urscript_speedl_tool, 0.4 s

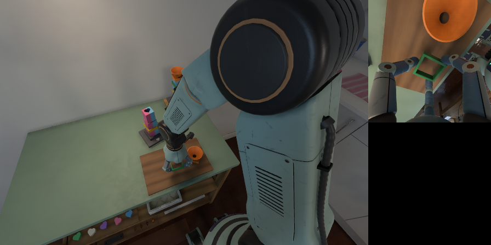R -33 613 291, 0 100 0, 29 0 -96, 55, tips 0 -34 146, 33 16 146, -33 17 146. Base. Camera 667, 0 76 65, 100 0 0

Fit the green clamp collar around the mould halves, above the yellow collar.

speedl(in_tool([0.000, 0.002, -0.022, 0.00, 0.00, 0.00]), a=5)
rq_move(182)
set_thumb([0.000, 0.000, 0.000])
set_index([0.000, 0.000, 0.000])
set_middle([0.000, 0.000, 0.000])
set_base([0.000, 0.000, 0.000])
